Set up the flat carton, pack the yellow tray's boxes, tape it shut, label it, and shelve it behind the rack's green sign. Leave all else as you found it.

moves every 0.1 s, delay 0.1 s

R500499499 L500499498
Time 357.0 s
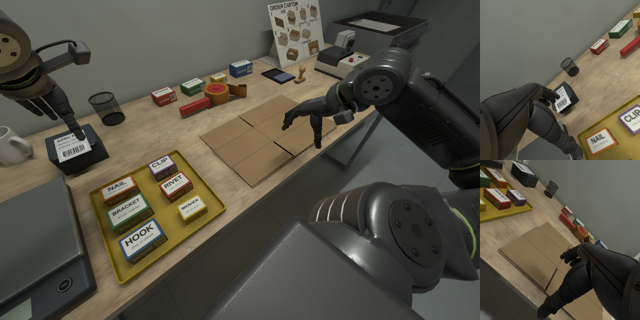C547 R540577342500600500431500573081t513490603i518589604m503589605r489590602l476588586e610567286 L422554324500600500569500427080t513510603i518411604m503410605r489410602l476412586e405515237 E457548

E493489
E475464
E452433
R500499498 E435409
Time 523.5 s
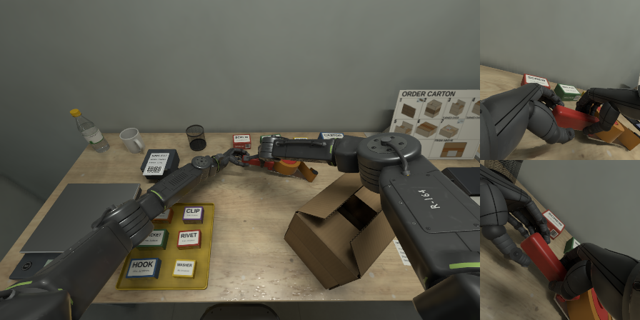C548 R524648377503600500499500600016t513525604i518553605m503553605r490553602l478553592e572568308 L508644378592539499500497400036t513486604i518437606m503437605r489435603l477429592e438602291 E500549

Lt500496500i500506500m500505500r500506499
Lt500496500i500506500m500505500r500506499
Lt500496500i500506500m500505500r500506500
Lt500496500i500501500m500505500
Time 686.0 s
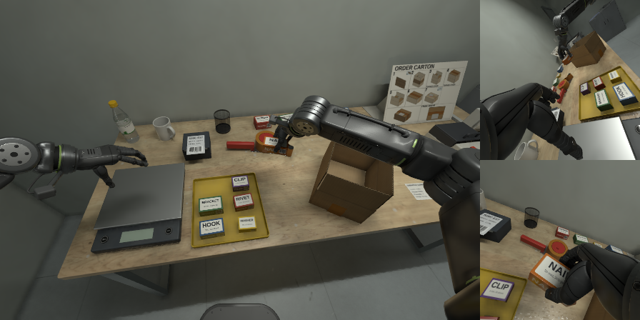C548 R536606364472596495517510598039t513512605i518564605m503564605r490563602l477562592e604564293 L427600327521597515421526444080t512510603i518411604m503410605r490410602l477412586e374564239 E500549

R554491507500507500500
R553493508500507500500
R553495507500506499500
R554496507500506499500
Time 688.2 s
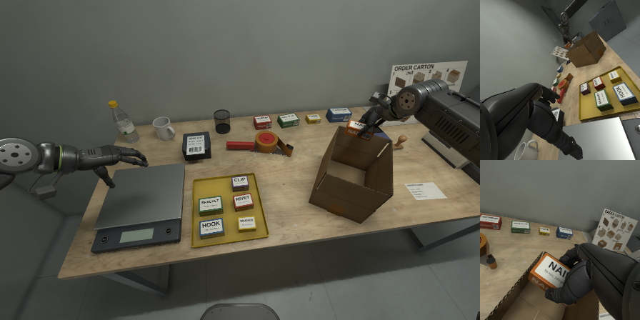C548 R604602376473596502543510590039t513512605i518564605m503564605r490563602l477562592e617560279 L427601327521597515421526444080t513510603i518411604m503410605r490410602l477412586e374564239 E500549

hold
R499499498
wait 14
Rt503534489m501491498l499498500
hold
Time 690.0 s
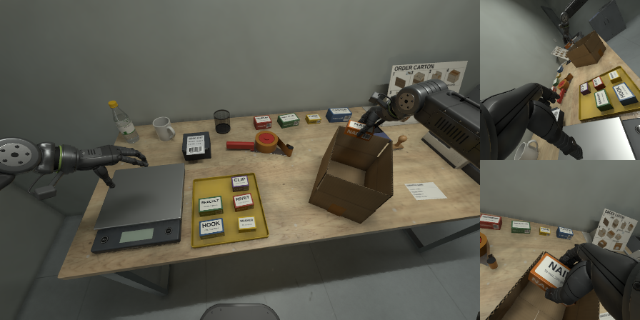C548 R604602376473596502543510590039t513512605i518564605m503564605r490563602l476562592e618560278 L427601327521597515421526444080t513510603i518411604m503410605r490410602l477412586e374564239 E500549

hold
hold
hold
hold
hold
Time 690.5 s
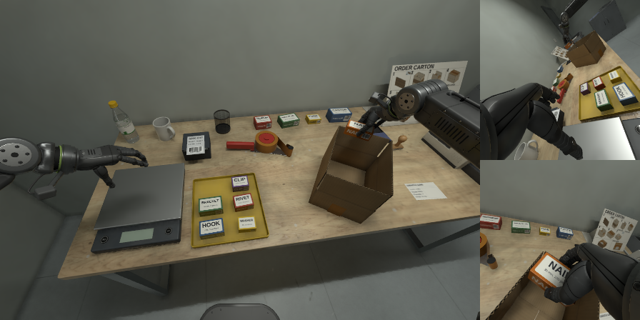C548 R604602376473596502543510590039t514513605i518565605m504564605r490563602l476561592e618560278 L427601327521597515421526444080t513510603i518411604m503410605r490410602l477412586e374564239 E500549

Rt500533490i499482496l501499500
hold
R500500499
R501510499
R502524499
R502540498
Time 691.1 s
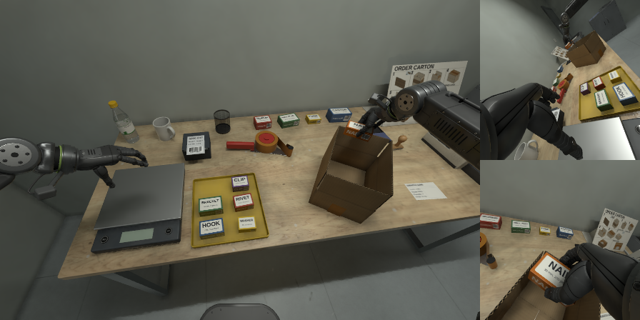C548 R604605376473596502543510590039t514513605i517565605m504564605r490563602l477561592e617561279 L427601327521597515421526444080t512510603i518411604m503410605r490410602l477412586e374564239 E500549

R502551497e496515502
R501557497
R499557497
R499553497t499533490r500494498
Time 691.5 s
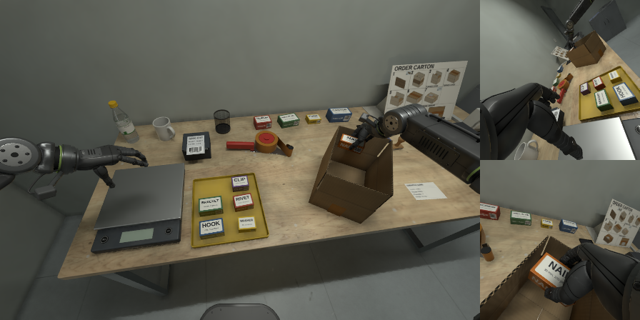C548 R604623376472596502543510590039t514513605i517565605m504564605r490563602l477561592e616566279 L427601327521597515421526444080t512510603i518411604m503410605r490410602l477412586e374564239 E500549

R498549497
R498545498
R498542499
R498538499
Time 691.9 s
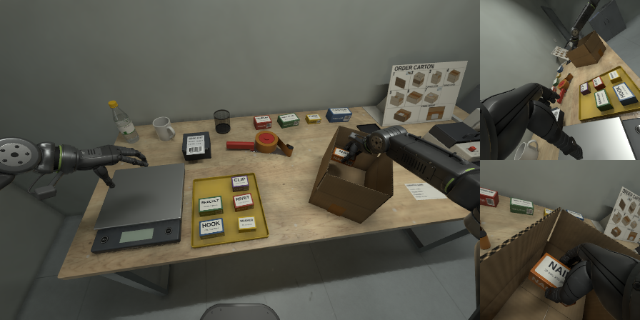C548 R604639376472596502543510590039t513513604i517564605m504564605r490563602l477562592e612573281 L427601327521597515421526444080t512510603i518411604m503410605r490410602l477412586e374564239 E500549

R499535499
R500532499
R500528499
R501523498
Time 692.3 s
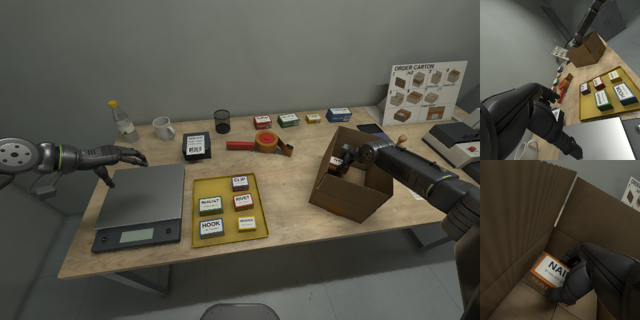C548 R603651376472596502543510590039t513513604i517564605m504564605r490563602l477562592e608579283 L427601327521597515421526444080t512510603i518411604m503410605r490410602l477412586e374564239 E500549

R501517499
R500511499
R500505499
hold
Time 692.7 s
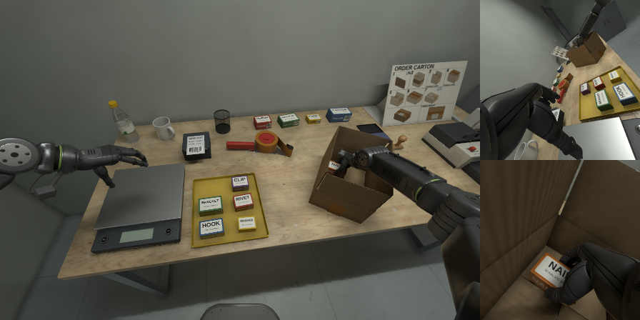C548 R604656376472596502543510590039t513513604i517564605m504564605r490563602l477562592e605581284 L427601327521597515421526444080t513510603i518411604m503410605r490410602l477412586e374564239 E500549

R500500499
R500499499
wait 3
Rt499533490r501495499l501498500
hold
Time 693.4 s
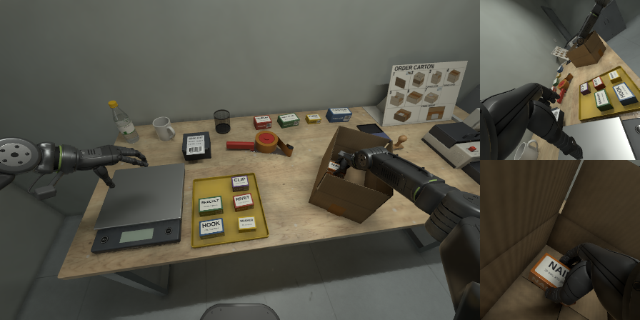C548 R604656376473596502543510590039t513513604i517564605m504564605r490563602l477562592e605582284 L427601327521597515421526444080t512510603i518411604m503410605r490410602l477412586e374564239 E500549

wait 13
Rr500495499l500499500
hold
hold
hold
hold
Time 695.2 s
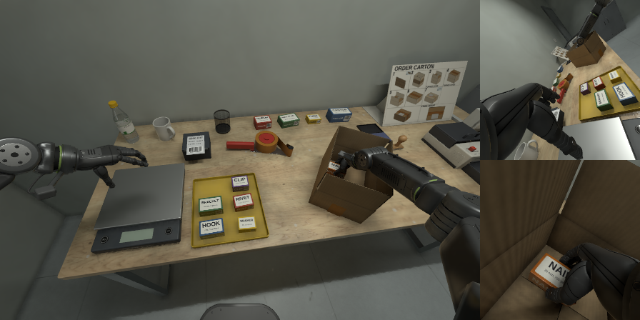C548 R604656376473596502543510590039t512512604i517564606m504564605r490563602l477562592e605582284 L427601327521597515421526444080t512510603i518411604m503410605r490410602l477412586e374564239 E500549

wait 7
Rt500532491i500483497
Rt499516497i500492499m500496499r500498500l500499500
Rt500499500i500501500m500500501r500501500l500501500
Rm500501500
Rt500499500i500502500m500502500r500502500l500502500
Rt500499500i500502500m500502500r500502500l500503500
Rt500498500i500503500m500503500r500504500l500504500
